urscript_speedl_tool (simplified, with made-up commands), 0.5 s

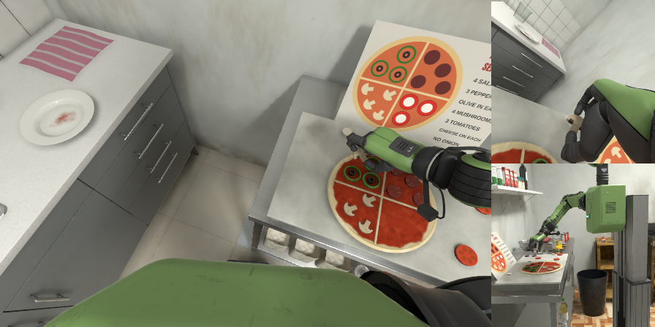R 266 494 282, -10 93 36, -67 -32 67, 18, tips 16 23 106, 17 68 108, 6 45 64, -10 43 57. Camera 1586, 0 88 47, 100 0 0

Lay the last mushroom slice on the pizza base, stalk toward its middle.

speedl(in_tool([0.036, -0.015, -0.011, 0.17, 0.28, -0.59]), a=5)
rq_move(247)
set_thumb([0.000, 0.000, 0.000])
set_index([0.000, 0.000, 0.000])
set_middle([0.000, 0.000, 0.000])
set_ring([0.000, 0.000, 0.000])
